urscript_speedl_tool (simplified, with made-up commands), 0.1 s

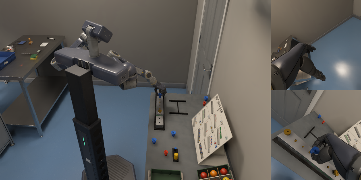R 185 1060 1485, 1 100 -1, 100 -1 5, 20, tips 15 28 123, 24 63 125, 6 64 125, -10 43 55, -22 42 51. L -399 839 1808, 0 100 0, -1 0 -100, 96, tips 15 12 123, 21 -106 124, 4 -106 125, -13 -107 122, -28 -104 102. Base. Camera 2023, -1 56 83, 100 2 0

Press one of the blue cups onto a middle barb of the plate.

right: speedl(in_tool([0.005, 0.001, 0.040, 0.00, 0.00, 0.00]), a=5)
right: rq_move(240)
right: set_thumb([0.000, 0.000, 0.000])
right: set_index([0.000, 0.000, 0.000])
right: set_middle([0.000, 0.000, 0.000])
right: set_ring([0.000, 0.000, 0.000])
right: set_little([0.000, 0.000, 0.000])
left: speedl(in_tool([0.000, 0.000, 0.000, 0.00, 0.00, 0.00]), a=5)
left: rq_move(0)
left: set_thumb([0.000, 0.000, 0.000])
left: set_index([0.000, 0.000, 0.000])
left: set_middle([0.000, 0.000, 0.000])
left: set_ring([0.000, 0.000, 0.000])
left: set_little([0.000, 0.000, 0.000])
set_base([0.000, 0.000, 0.00])
